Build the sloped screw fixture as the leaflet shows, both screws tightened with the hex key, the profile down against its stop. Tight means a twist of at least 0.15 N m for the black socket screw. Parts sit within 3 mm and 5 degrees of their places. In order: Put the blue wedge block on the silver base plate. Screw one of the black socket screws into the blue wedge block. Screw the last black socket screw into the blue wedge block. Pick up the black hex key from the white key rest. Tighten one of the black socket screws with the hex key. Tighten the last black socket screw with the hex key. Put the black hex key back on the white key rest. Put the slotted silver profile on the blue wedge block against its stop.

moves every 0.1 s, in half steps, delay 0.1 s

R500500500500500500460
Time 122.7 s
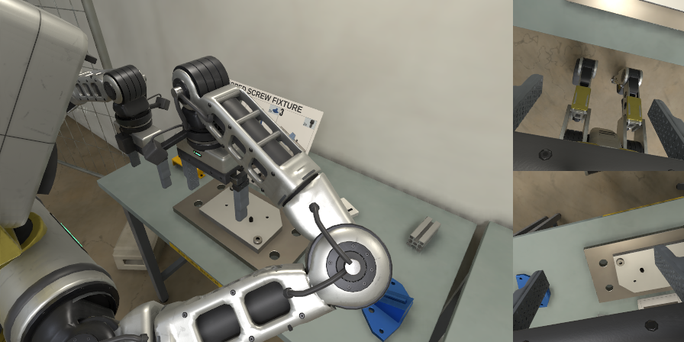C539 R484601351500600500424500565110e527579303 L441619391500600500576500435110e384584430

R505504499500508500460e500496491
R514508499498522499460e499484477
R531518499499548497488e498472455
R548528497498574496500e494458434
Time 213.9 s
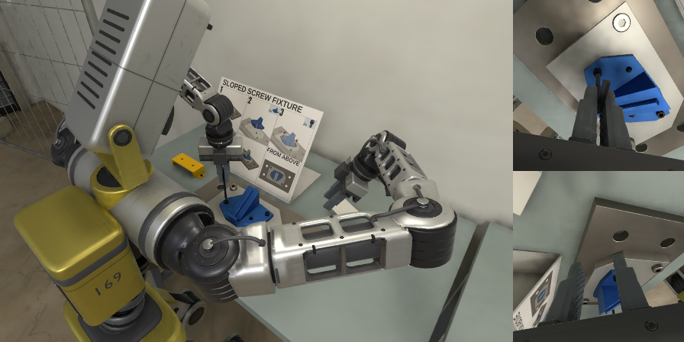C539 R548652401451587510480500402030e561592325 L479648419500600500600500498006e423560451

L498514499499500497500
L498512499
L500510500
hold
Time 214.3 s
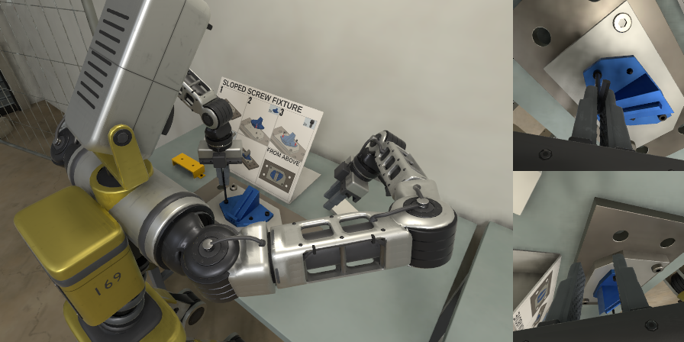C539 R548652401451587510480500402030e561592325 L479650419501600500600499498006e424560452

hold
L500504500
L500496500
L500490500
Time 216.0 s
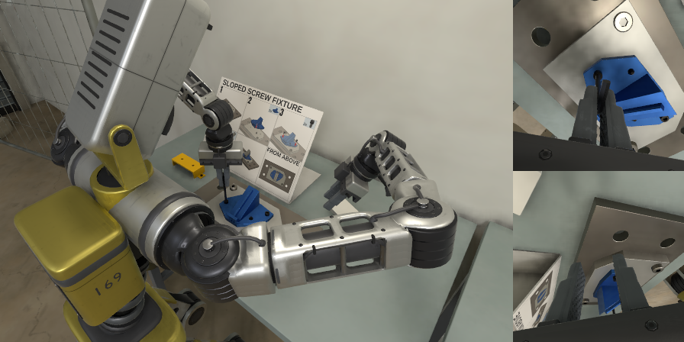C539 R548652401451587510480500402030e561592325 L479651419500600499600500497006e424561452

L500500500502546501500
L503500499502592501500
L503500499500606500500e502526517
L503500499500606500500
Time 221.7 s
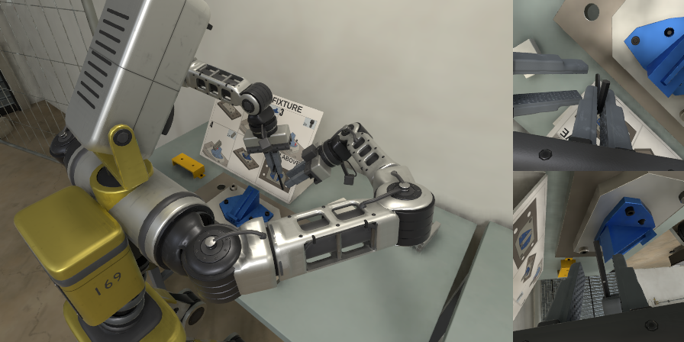C539 R522646416430570514480500402030e560595337 L516639416525597496405525521006e440579455

R480520503
R485516503
R490510501
hold
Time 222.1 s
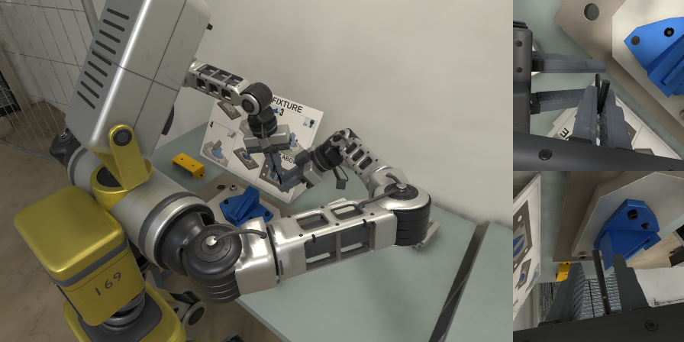C539 R518650417430570514480500402030e560597338 L516639416525597496405525521006e440579455

hold
R500500500500500500470
hold
hold
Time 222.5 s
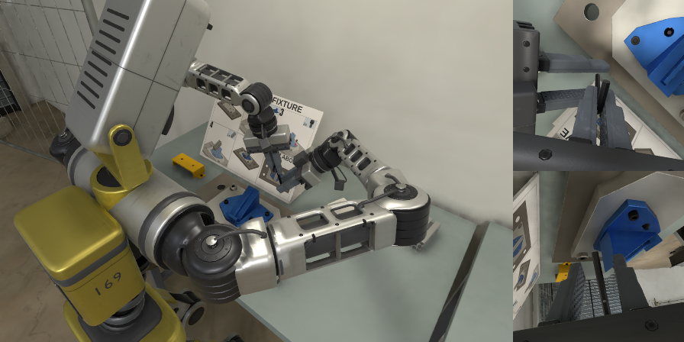C539 R518651417430570514480500402028e560597339 L516639416525597496405525521006e440579455

hold
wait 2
L498500499500500500525
hold
hold
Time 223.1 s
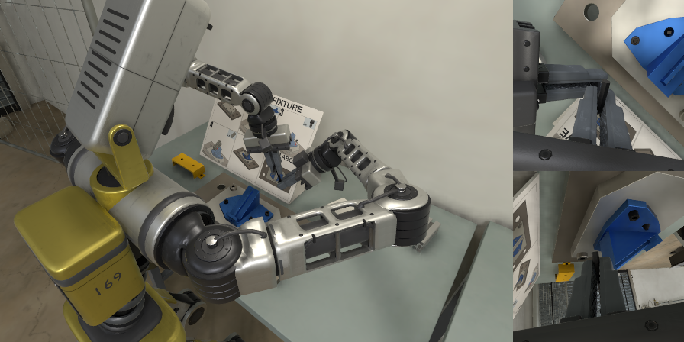C539 R518651417431570515480500402005e560597339 L516639416525597496405525521018e440579455

hold
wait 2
R502502501 L496484502
R503506499 L493470505
R505512499503498499500 L484462521
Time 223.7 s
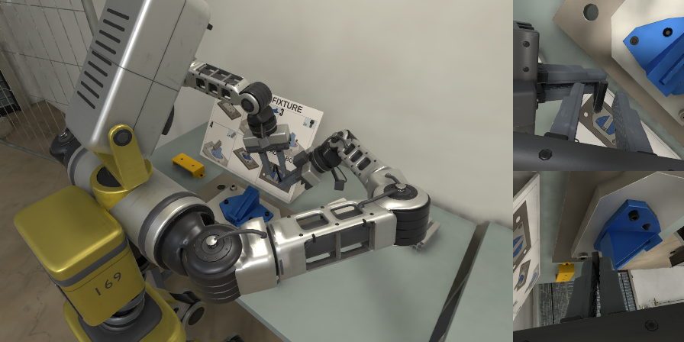C539 R518651417431570514480500402005e560597339 L515637416525597496405525521031e439578455

R509518500506494497500 L477460544
R522522506523482488500 L474472575e445496524
R535524511544466479500 L470488598e439506527
R547524515559450469500 L467494606e440514525
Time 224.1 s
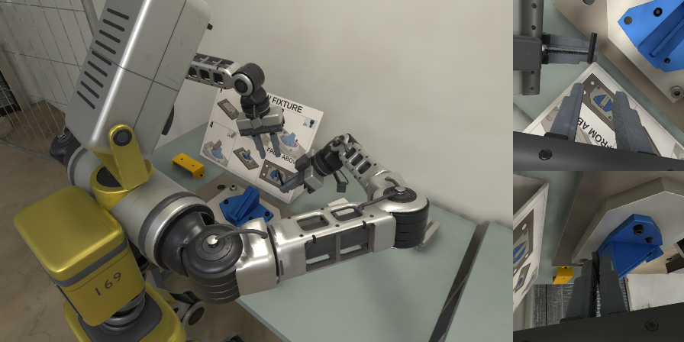C539 R520655417432572516487509401005e560599338 L511630426525597496406525521031e431576458

R555524517568438461500 L467496606e446518522
R558524519570432454500 L469496602e453516517
R561524519567430451500 L472496594
R561524519561428450500 L479496569
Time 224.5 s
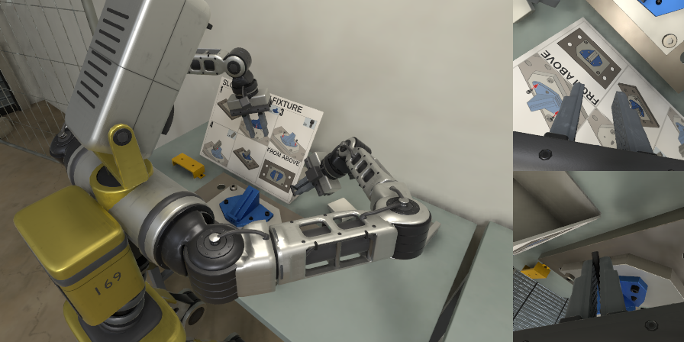C539 R532660421445579525538551423005e560603336 L503628449525597495406525521031e419580463

R561524519557426448500 L488498541
R561524519555424444500 L496500519
R559524518550422441500 L499500506
R559522518545422438500e500508500
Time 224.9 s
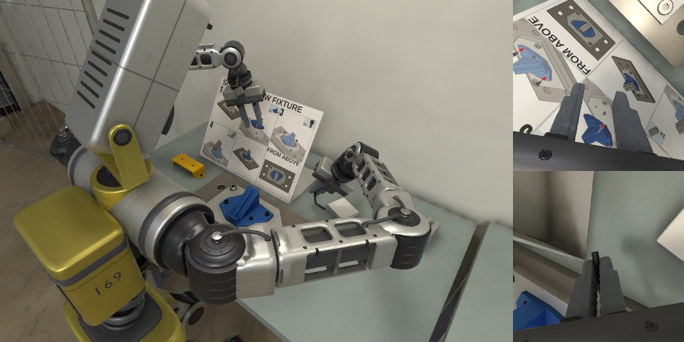C539 R545666425461585536587547484005e560608335 L500628460525597495406525521031e415582464

R556524518538426441500e499506502
R537526519526448458500
R515530518514472476500
R503520511506488490500
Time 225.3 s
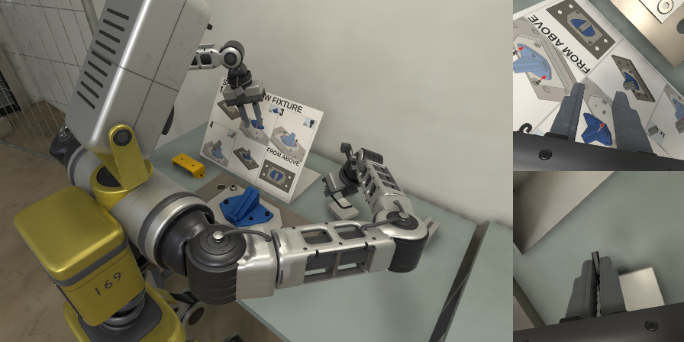C539 R557671429476587544592506540005e560610335 L500628460525597496405525521031e415582464

R501506503
hold
hold
hold
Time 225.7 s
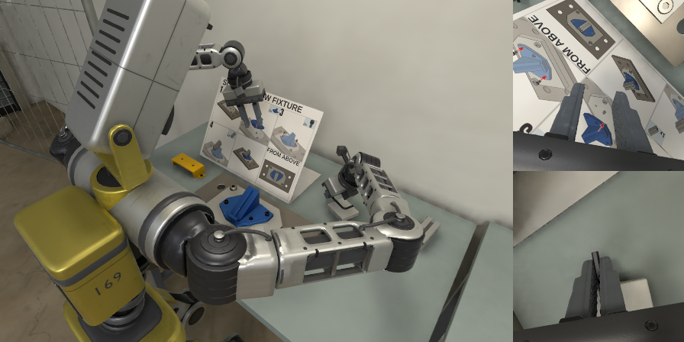C539 R557674431477586545589500545005e560612336 L500628460525597496405525521031e415582464

hold
R498504499
R498510499
R498514499
R498516499
R498514499
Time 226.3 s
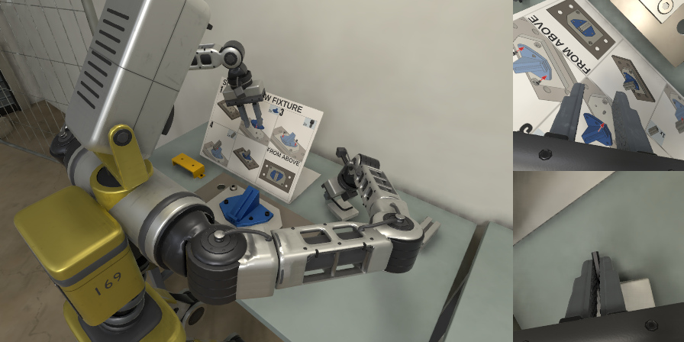C539 R557675431477587545589500545005e560612336 L500628460525597496405525521031e415582464

R500508500498500499521
hold
R500500500
hold
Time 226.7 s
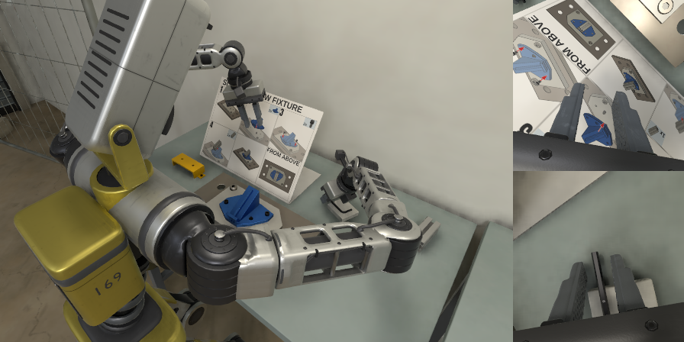C539 R557677430478587544589500545026e559613337 L500628460525597496405525521031e415582464

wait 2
R505484491
R509466484500502500500
R514450480498514499500
R524444474494528499500
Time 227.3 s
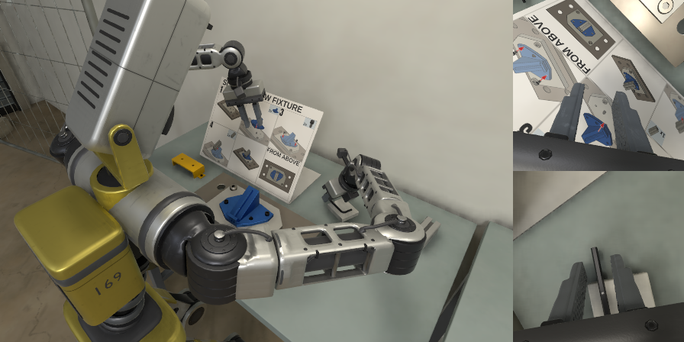C539 R558674429478587544590500544026e560611334 L500628460525597496405525521031e415582464

R553460456489544499500
R581480438489558499539
R594490427491564500500
R595490425494564499500
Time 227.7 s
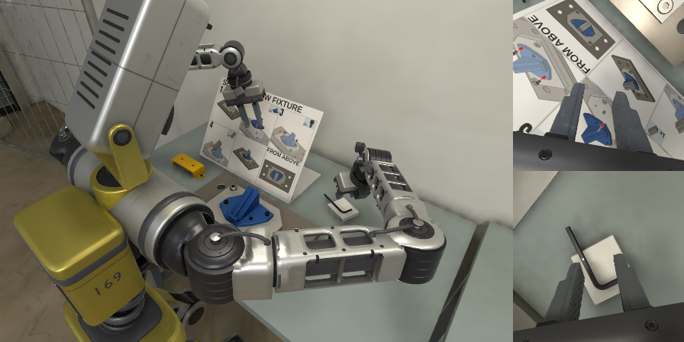C539 R569665419494590543599501513048e562604325 L500628460525597496405525521031e415582464

R594490427498564496500
R594490427500564496500e496488450
R594488427505564496500e496490454
R593490429507562495500e494494458
